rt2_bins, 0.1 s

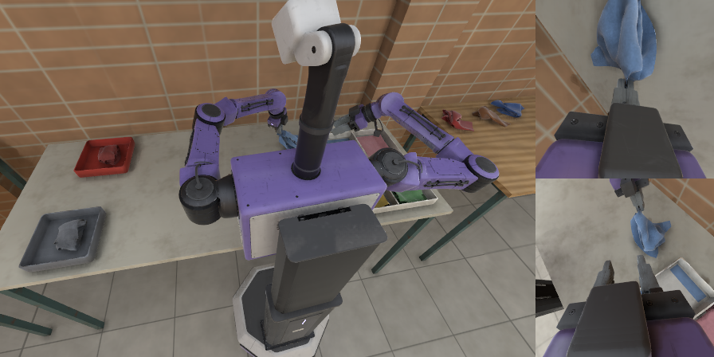R 411 -286 1048, 37 65 -67, 87 -49 0, 44. L 596 -106 920, 24 -21 -95, -69 65 -32, 4. Base. Camera -306 190 1667, 63 -17 -76, -23 -97 3

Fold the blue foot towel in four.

0 128 128 128 128 128 128 137 127 131 138 126 128 131 255 128 128 128
